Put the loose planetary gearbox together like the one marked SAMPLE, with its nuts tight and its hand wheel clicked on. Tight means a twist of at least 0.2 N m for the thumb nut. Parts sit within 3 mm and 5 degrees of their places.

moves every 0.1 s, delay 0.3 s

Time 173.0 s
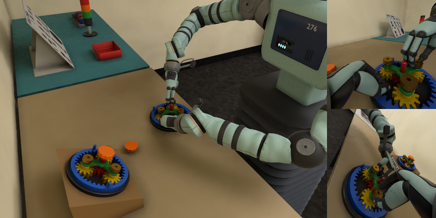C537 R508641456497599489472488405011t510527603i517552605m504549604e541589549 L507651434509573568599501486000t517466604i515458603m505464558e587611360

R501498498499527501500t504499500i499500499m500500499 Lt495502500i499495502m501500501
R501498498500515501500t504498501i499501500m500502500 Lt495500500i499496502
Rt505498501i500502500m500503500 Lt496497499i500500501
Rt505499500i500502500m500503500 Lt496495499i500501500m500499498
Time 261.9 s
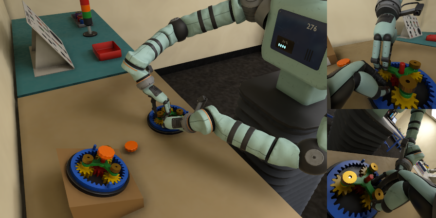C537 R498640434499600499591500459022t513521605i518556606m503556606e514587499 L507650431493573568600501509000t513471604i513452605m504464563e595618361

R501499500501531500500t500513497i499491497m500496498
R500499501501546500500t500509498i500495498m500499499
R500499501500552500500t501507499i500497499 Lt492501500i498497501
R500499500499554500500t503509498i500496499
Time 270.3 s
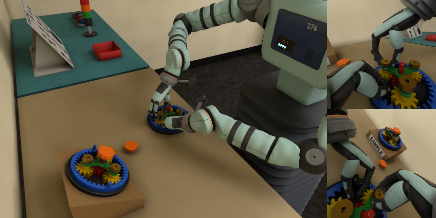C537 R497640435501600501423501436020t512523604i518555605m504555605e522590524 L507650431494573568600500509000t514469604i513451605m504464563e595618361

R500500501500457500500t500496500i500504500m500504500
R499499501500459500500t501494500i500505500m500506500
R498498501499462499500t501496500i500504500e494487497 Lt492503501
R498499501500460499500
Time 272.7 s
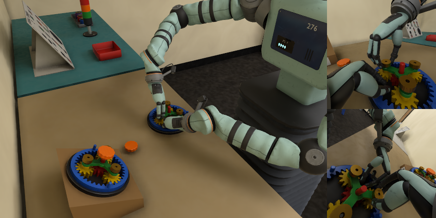C537 R497640435500600502497502400019t512523604i518555606m503554605e518579525 L507650431494573569600500509000t514469605i513452606m504464563e595618361

R501499501500544501500t504509498i499492498
R501499500500539501500t502504499i500496499m500498499
R501499500500530501500t500499500i500499500m501500500
R501499501500518501500i500501500m500501500
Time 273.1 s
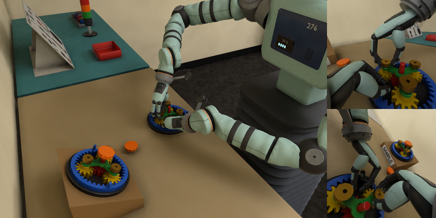C537 R497640435501600501446502416019t511523604i518555605m503554605e520583526 L507650431494573569600500509000t514470604i513452605m504464563e595617361

Rt500498500i500501500m500502500 Li498496502
Rt500497500i500502500m500502500
Rt500496500i500503500m500503500
Rt501495500i499506499m500506500
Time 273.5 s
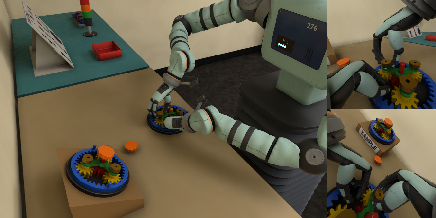C537 R498640435500600500414501448022t511522604i518557606m503557605e521591522 L507650431494573569600500509000t514469604i513451605m504464563e595617361

R499499500500501500500m500505500
Rt501496501i500503500
R500500500500498500500t501496501
R500500500500481500500
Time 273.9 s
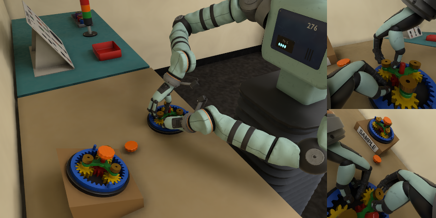C537 R498640435500600501414501449029t511519604i518561606m503560605e521591522 L507650431493573568600501509000t514470604i513453606m504464563e595618361

R499501500500462499500t501497500
R499501501500456499500 Li498494500
R499499501499457500500 Lt490504500
R498499501499461500500
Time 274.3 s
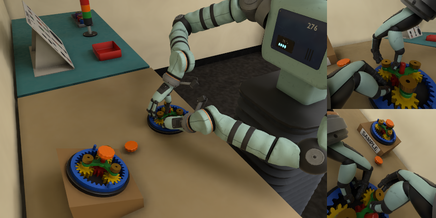C537 R498640435500600501421501439035t514516605i518564605m503563605e521589523 L507650431493572569600501509000t514470604i513453606m504464563e595618362

R498499501499463500500t498499500
R498498500499461500500t499501500
R498498500499458499500
R499498499499452499500
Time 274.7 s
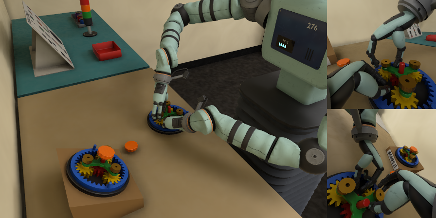C537 R497641435500600502479502402037t514514604i518564605m503563605e518578525 L507650431494573568600500509000t514469604i513451605m504464563e595618361

R500498499500446499500t500502500i500497500m500498500
R500498499500444499500t500508500i500492500m500492500
R500498499500444500500t500509500i500491500m501493500 Li498496502
R500499499500444500500t500505499i500497499m500499500
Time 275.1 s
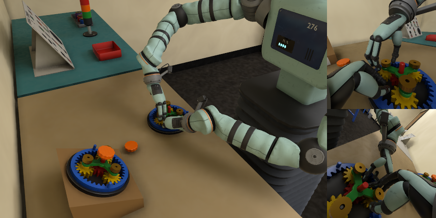C537 R497641434499600501536501407037t513515604i518564605m503563605e516580519 L507650431494573568600500509000t514469604i513451605m504464563e595617361

R500499499500447500500t499500500i500498500m500499500 Lt490504501
R500498500501473500500t499500500
R500498500501506500500t500505499i499494499m500497499
R500499502501533500500t501511498i499492498m500496499
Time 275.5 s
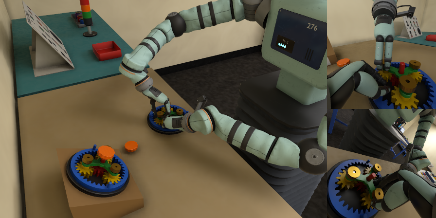C537 R498641434500600499597500475023t513521604i518557605m503557605e511582494 L507650431493573569600501509000t514470604i513453606m504464563e595618361

R499500502500549500500t501509498m500497499
R498500501500556500500t503510498 Lt490505500
R499499501500557500500t504511498i500492498e509495548
R499499501499556500500t504512497m500499500 Li498495500
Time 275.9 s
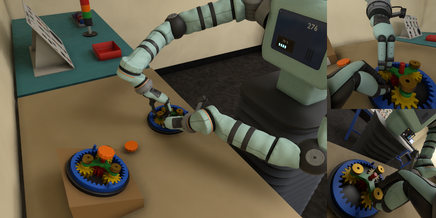C537 R498641434499600500590501457020t511522604i518555605m503554604e513582504 L507650431494572569600500509000t514469605i513452606m504464563e595618361

R499500501499555500500i500491497 Lt490506500
R500499500499548500500t503513497i499489497m500497500
R501499500499541500500 Li499496500
R502499499499538500500
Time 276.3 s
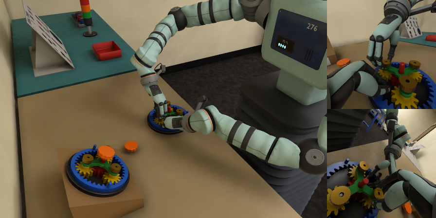C537 R497641434499600502537502407019t511523604i518555605m503553604e515580518 L507650431494573569600500509000t514469605i513452606m504464563e595618361

R502499499499538500500
R501499499499542500500
R500499499500544501500t505511497i500492498 Lt490506500i499497501
R500499499500538501500t502504499i500497499m500499499
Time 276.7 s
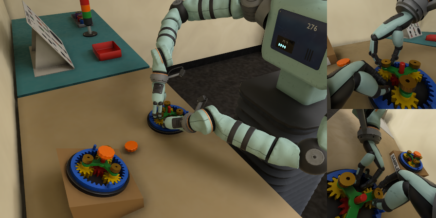C537 R497641435500600502471502404018t510523604i518555605m503552605e517576525 L507650431494573569600500509000t514469605i513451605m504464563e595618361

R500498499499526501500t501500500i500501500m500501500 Lt490507500
R501499499500496501500t501499500i500502500
R501499499501467500500t501499500i500502500m500502500 Li499497502
R501500500500457500500t501498500i500503500m500503500
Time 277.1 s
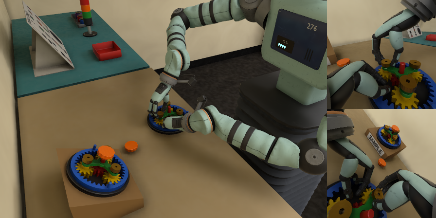C537 R497641435501600500419501441019t509522604i518555605m503552605e519586522 L507650431494573568600500509000t514470604i513451605m504464563e595618361

R500500501499458500500t501495500i500505500m500506500
R499499501500462500500t502493500i500506500m500509500 Lt490504500
R498499500500464500500m500507500
R498499500500461499500t502498500e496499491 Li498495501
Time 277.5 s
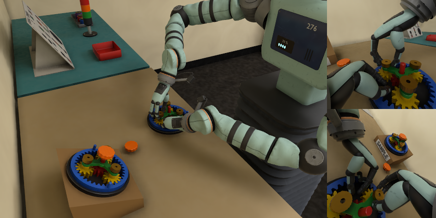C537 R497641435500600501453501412024t511520604i518558605m503555605e518578526 L507650431493573568600501509000t514471604i514453606m504464563e595618361

R499499500500457499500t501501500 Lt490504500
R501499499499452499500 Li498494501
R501499499499447499500t500503500i500497500m501498500 Lt490503500
R501498499500444499500t500508500i500492500m501493500
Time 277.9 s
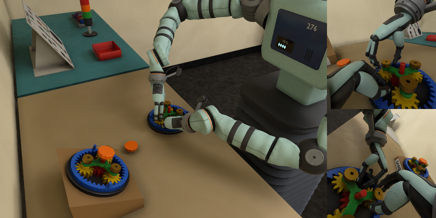C537 R497641435499600502510502400036t512514604i518563605m503563605e516576521 L507650431493573568600501509000t514471604i513453606m504464563e595618362

R500498499500444500500t500506500i500494500m500495501
R500499499500444500500t501505499i499497499m500499500
R500499500501447500500t501509498i499495498m500498499 Lt490503500
R499499500502474501500t501513497i499491498m500497499
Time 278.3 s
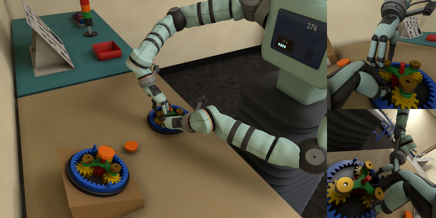C537 R497641434499600500572500430030t512518604i518560606m504560605e513580510 L507650431493573568600501509000t514470604i513452606m504464563e595618361

R499499500502506501500t500511497i500492498m500497499 Lt490502500
R500500501501532500500i500490498m500497500e501499527
R500500501501549500500t500510497 Li499494500
R500500501500556500500t502511498
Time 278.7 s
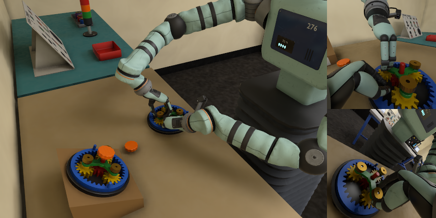C537 R497641434500600499599500486020t513524604i517557605m503556604e511581494 L507650431493572569600501509000t514470604i513452606m504464563e595618362

R500499500500558500500t504511498
R499499500500557500500 Li498496501
R499500501499555500500t507512497m500499499e507482532
R500499501498548500500
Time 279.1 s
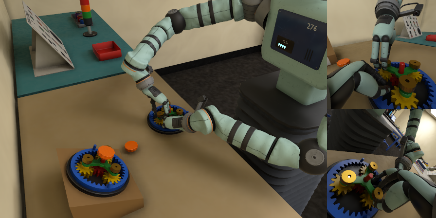C537 R497641434499600501572501431019t509524604i518556605m504554604e513580509 L507650431494573568600500509000t514469604i513450605m504464563e595618361

R502499500499541500500 Li498497501
R504499500500538500500t509509497i499491497 Lt489504500
R503499499499538500500t511509497
R502499499499542500500t513509498
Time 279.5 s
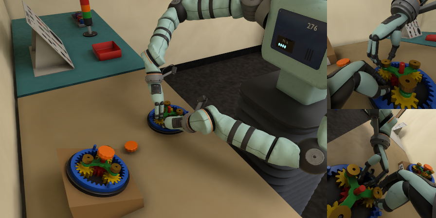C537 R496641435500600502492502400016t507526603i518555605m504553604e516572524 L507650431494573569600500509000t514469604i513451605m504464563e595617361

R503499499500545500500t510508499i499494498
R503499498499538501500t504502500i500498500
R501499497500528502500t499500500i500501500
R501499497500516501500t500499500i500501500m500502500 L501508501i499497501
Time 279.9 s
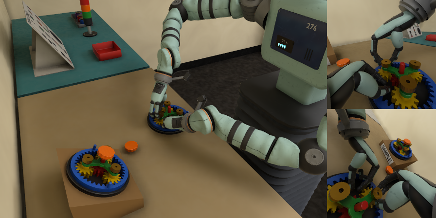C537 R496641435501600501444502417014t505527602i518554605m504553604e517577525 L507650431494573568600500509000t514470604i513451605m504464563e595617361

Rt502498500i500502500m500503500
Rt503498500i500503500m500503500 L501509501
Rt504495500i500505500m500505500
Rt507493501i500505500m500506501
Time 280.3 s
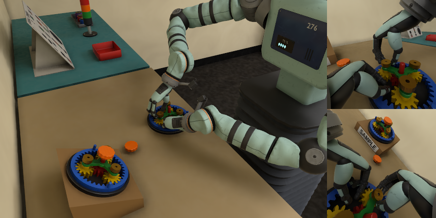C537 R497641435501600500415501448018t502524603i518556605m504553604e518584521 L507650431494573568600500509000t514469604i513451605m504464563e595618361

R499499500500498500500t509493501i500504500m500506501
R501498501501481500500t506496501m500504501
R502497502501461500500t503499501m500502501
R502498502500453500500
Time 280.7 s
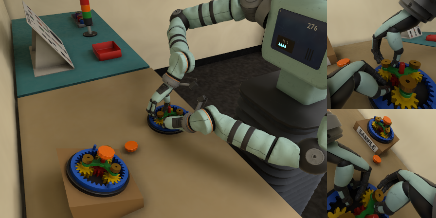C537 R497641435500600500414500448031t508517603i518561605m503560604e518584521 L507650431493573569600500509000t514469604i513451605m504464563e595618361

R501498502500453500500 Lt491503500i499497501m501500500
R499498501500454499500 Li499498501
R497498500500455499500 Lt490503500
R497498500500455499500
